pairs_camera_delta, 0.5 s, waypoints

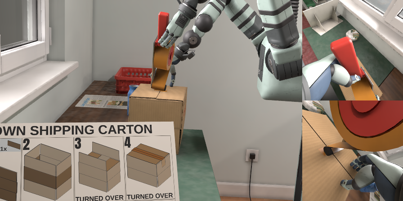R 49 -66 1732, -5 98 21, -100 -6 4, 47, tips 13 10 105, 18 70 105, 3 70 105, -10 71 102. L 38 -212 1547, -50 48 72, 27 -71 65, 16, tips 9 -24 104, 15 -52 104, 4 -53 104, -10 -54 102. Base. Camera 1274, 4 -98 -22

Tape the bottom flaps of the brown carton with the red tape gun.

R: position x=+1 y=+3 z=+2 rotation rx=+0.1 ry=+0.0 rz=-0.2 grip=+1 thumb thumb_x=-1 thumb_y=-1 thumb_z=+0 index index_x=+0 index_y=+0 index_z=+0 middle middle_x=+0 middle_y=+0 middle_z=+0 ring ring_x=+0 ring_y=+0 ring_z=+0 | L: position x=-1 y=+4 z=-6 rotation rx=-10.2 ry=-0.7 rz=+1.3 grip=-15 thumb thumb_x=+7 thumb_y=-40 thumb_z=-23 index index_x=+2 index_y=+23 index_z=-11 middle middle_x=+0 middle_y=+12 middle_z=-5 ring ring_x=+1 ring_y=+8 ring_z=-2 | base forward=+0 left=+0 turn_left=+0.0
